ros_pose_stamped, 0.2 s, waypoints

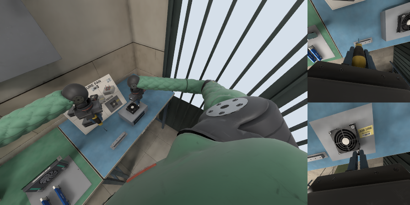R 607 -272 145, 0 0 -100, 28 -96 0, 8. L 557 18 260, 0 -1 -100, -22 -97 1, 29. Base. Head -38 50. Camera 125 -50 774, 50 -40 -77, -62 -79 0
right_pose: {position: {x: 0.6074, y: -0.2722, z: 0.1454}, orientation: {x: 0.990, y: 0.141, z: 0.000, w: 0.002}}
right_gripper: {position: 0.0079}
left_pose: {position: {x: 0.5569, y: 0.0177, z: 0.2596}, orientation: {x: 0.994, y: -0.112, z: 0.000, w: 0.004}}
left_gripper: {position: 0.0288}
base: {forward: 0.0000, left: 0.0000, turn_left: 0.000}
head: {pan: -0.664, tilt: 0.872}

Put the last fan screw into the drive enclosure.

right_pose: {position: {x: 0.6073, y: -0.2725, z: 0.1444}, orientation: {x: 0.990, y: 0.141, z: 0.000, w: 0.001}}
right_gripper: {position: 0.0051}
left_pose: {position: {x: 0.5567, y: 0.0179, z: 0.2600}, orientation: {x: 0.994, y: -0.112, z: 0.000, w: 0.004}}
left_gripper: {position: 0.0000}
